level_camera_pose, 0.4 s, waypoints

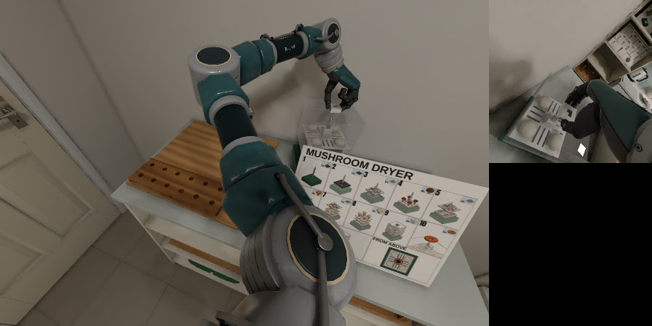R 305 315 584, 0 100 0, 100 0 -7, 28, tips 14 25 124, 24 68 126, 6 68 125, -10 42 56, -22 41 51. Base. Head -68 45. Camera 613, 0 71 70, 100 0 0
R576579396500600500600500493028t500500500i500500500m500500500r500500500l500500500 B500500500 E500500

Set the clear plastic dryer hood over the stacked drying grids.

R576581396500600500600500493013t503524492i499486496m499487495l501499501
